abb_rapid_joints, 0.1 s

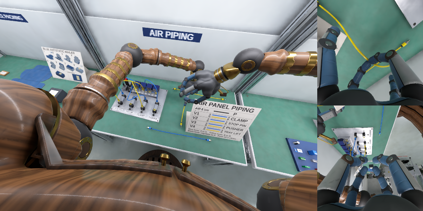R joints 56 105 -96 136 109 -42 -62, 471 -33 401, -3 58 -82, -68 58 44, 27, tips 0 -23 179, 24 0 178, 0 23 179, -23 0 179. L joints 8 81 -108 75 85 -70 -24, 708 -84 118, 1 0 -100, 5 100 0, 0, tips 0 7 164, 117 0 177, 0 -10 164, -117 0 177. Torso joints 443. Base. Camera 103 15 871, 49 13 -86, 25 -97 0
T_ROB_R: MoveAbsJ [56.4,105.3,-95.6,136.5,109.3,-41.5,-62.2], vmax, fine, tool0;
T_ROB_R: g_MoveTo 26.7;
T_ROB_R: Set_thumb [0.0,-23.1,178.7];
T_ROB_R: Set_index [23.5,0.0,178.3];
T_ROB_R: Set_middle [0.2,23.2,178.6];
T_ROB_R: Set_ring [-23.4,-0.3,178.6];
T_ROB_L: MoveAbsJ [8.4,81.5,-107.7,75.2,85.2,-70.4,-23.6], vmax, fine, tool0;
T_ROB_L: g_MoveTo 0.0;
T_ROB_L: Set_thumb [0.0,7.4,163.7];
T_ROB_L: Set_index [116.7,0.3,176.7];
T_ROB_L: Set_middle [0.2,-9.6,163.9];
T_ROB_L: Set_ring [-116.9,0.2,176.5];
Set_torso [443.4];
Set_base [0.0,0.0,0.0];

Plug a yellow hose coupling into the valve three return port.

T_ROB_R: MoveAbsJ [56.4,105.3,-95.6,136.5,109.2,-41.5,-62.2], vmax, fine, tool0;
T_ROB_R: g_MoveTo 27.2;
T_ROB_R: Set_thumb [0.0,-22.7,178.1];
T_ROB_R: Set_index [23.6,0.1,178.3];
T_ROB_R: Set_middle [0.2,23.3,178.5];
T_ROB_L: MoveAbsJ [9.5,84.9,-105.1,78.1,87.7,-74.1,-23.2], vmax, fine, tool0;
T_ROB_L: Set_thumb [0.0,-11.2,146.3];
T_ROB_L: Set_index [115.5,0.3,177.5];
T_ROB_L: Set_middle [0.2,18.6,137.8];
T_ROB_L: Set_ring [-115.2,0.2,177.5];
